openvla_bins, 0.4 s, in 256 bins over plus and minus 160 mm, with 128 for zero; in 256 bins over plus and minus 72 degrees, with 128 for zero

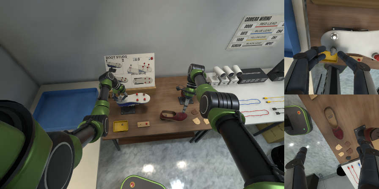R 292 51 904, 0 60 80, 28 -76 58, 126, tips 0 -75 146, 12 74 147, -12 74 147. L -172 33 1028, -8 61 79, 99 -2 11, 29, tips 0 24 146, 12 -23 147, -12 -22 146. Base. Camera 1817, 0 -60 -80

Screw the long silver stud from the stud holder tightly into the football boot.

128 128 128 128 128 128 255 128 128 128 128 128 128 128 128 128 129 132 132 130 80 60 59 128 128 128 128 128 128 128 128 128 128 128 128
